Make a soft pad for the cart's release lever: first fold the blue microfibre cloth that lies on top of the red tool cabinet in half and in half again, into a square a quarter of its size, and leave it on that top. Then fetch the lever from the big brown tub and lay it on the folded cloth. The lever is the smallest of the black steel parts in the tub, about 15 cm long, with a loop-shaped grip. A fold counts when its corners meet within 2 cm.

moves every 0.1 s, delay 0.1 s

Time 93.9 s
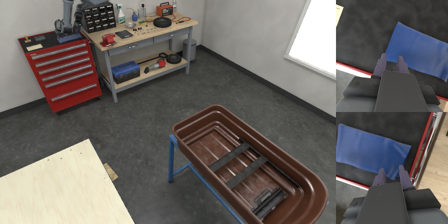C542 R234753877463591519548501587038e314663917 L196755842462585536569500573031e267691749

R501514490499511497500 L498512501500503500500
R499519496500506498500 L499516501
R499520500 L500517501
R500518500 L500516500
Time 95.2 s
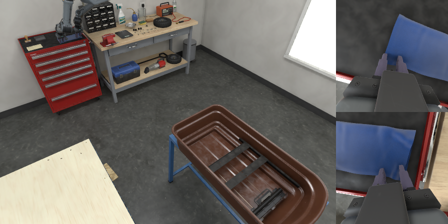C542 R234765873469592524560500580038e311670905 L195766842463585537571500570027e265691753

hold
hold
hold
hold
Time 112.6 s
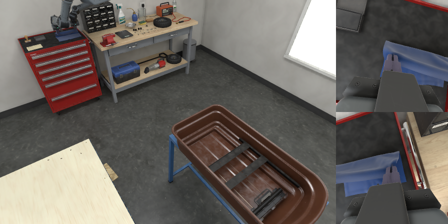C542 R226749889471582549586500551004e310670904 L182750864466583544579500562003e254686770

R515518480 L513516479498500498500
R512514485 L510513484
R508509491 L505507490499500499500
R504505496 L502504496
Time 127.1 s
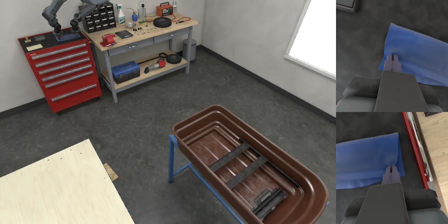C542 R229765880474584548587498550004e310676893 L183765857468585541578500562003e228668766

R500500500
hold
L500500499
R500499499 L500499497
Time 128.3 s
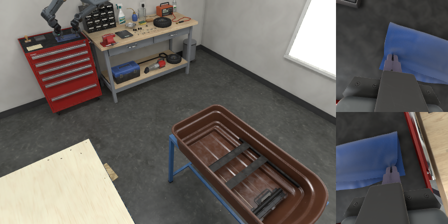C542 R229766878472584547586500550004e310676893 L184766854467585541578500562003e228667762

R502501501500500500514 L499501498499500500515
R504500502500500500528 L497501497499500500529
R506500503 L495500497
R506501503 L494500496500500501500
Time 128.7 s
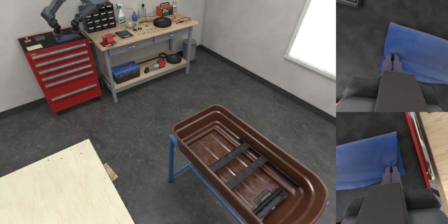C542 R230765879472584547586500550013e311676894 L183766853468586541578500562014e228667763

R504500502 L497500498
R503500502 L498501498
R502500502 L498501498
R502499500 L498499498
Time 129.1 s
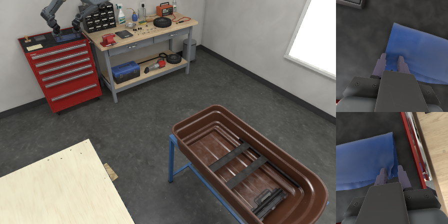C542 R232766880472584547586500550032e313676896 L182766852467585541578500562032e227667762

R501494500 L498494499500500500497
R501488500 L499488500500500500509
R500481500 L500480500500500500490
R500477500 L501476501
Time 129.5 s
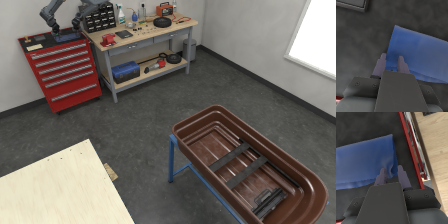C542 R232763880472584547586500550032e314677897 L181763851467585541578501562032e227666760

R499485500e501499504 L499484500
R500495501
L500500500500500500510
L501500501
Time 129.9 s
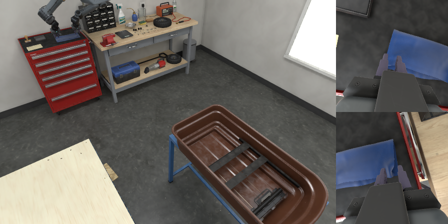C542 R232756880472584547586500550032e315676899 L181756851467585541578501562022e225664757

hold
hold
hold
hold
R497500504499496499500 L506500502501501500500
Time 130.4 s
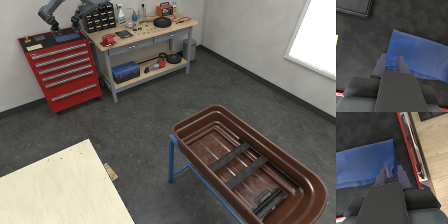C542 R232756880472584547586500550032e315677899 L182756851467585541578501562032e225664757

R493499508498491498503 L512499505502502501503
R490498513497487497500 L518499507503503501500
R488498514497485497504 L522498508503504502505
R487498516497484497500 L523498508503505502500
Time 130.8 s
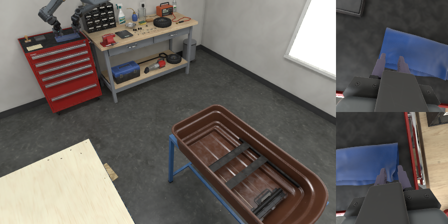C542 R228756884469586540578499563034e315675903 L188756854467583545581500559037e226664755

R487498515496483497500 L523498509503505502500e501501496
R487497515496484497500 L522498509504504502500e501501497
R488497514496484497500 L523499510504504502503
R489499513497484497500 L524501510503504502500
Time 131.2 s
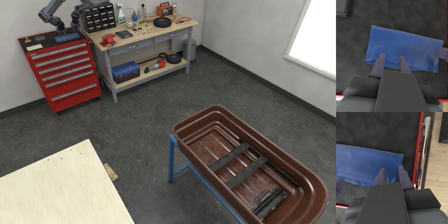C542 R223755890464589527559499580036e314669909 L198755858468580551584500554040e227665753

R490500512498485497503e492487508 L526502514503503502500
R491502507499486498500e492489505 L529505517503501502500
R492504503499487499500e494493502 L531508522503501501500
R494506502499488500500e496495501 L533510523503500501500
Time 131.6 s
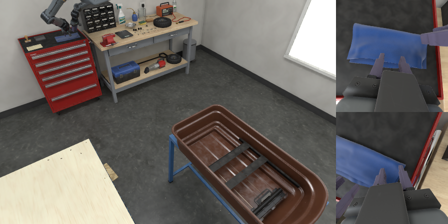C542 R218755894463591516539500592036e311664913 L210756865468576556586500551040e230669755

R494506502500490501500e496496501 L530510522503500502500
R496510501500493500500 L522513516
R498513500500496500500 L514515510
R499513500 L509512507
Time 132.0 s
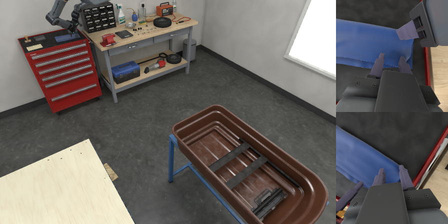C542 R216759895461591511527500596039e308663912 L221762874467574558586500550040e235675763

R500512500 L509508507
R500510500 L509504507
R500508500 L510502507
R501507500 L509502505
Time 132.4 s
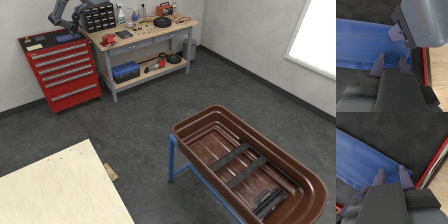C542 R216764895461591511526500597039e308664909 L225765877466574558587500550040e239677767

R500506500 L507501504
R500503500500500500497 L504501502
R500500500500500500496
R500500500500500500509
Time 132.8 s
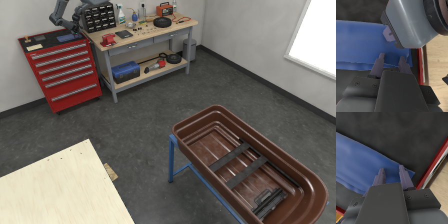C542 R216766895461591511526500597039e307665908 L227765879466574558586500550040e240678769

hold
hold
hold
hold
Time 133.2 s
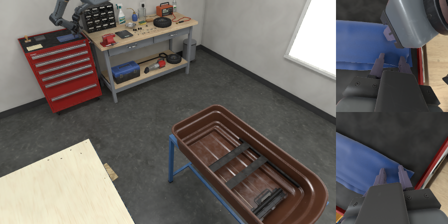C542 R216766895461591511526500597037e307665908 L227765879466574558586500550040e240678769

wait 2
R501501500
R501503500 L500502500
R501504500 L501503500
R501505500 L501503500
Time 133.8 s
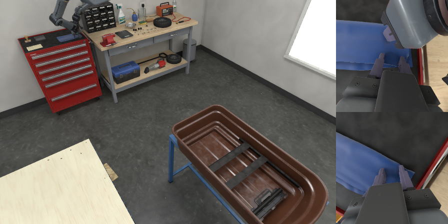C542 R216767895461591511526500597038e307665908 L227765879466574558586500550040e240678769

R501505500 L501503500500500500500
hold
hold
R502499500 L501500500
R503494501 L502497500
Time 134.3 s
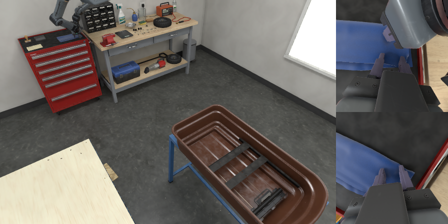C542 R216767895461591511526500597038e307665907 L227765879466574558586500550040e240678769

R505491503 L505494502
R507490505 L508493505
R509493506 L509494507
R508496506 L509497507
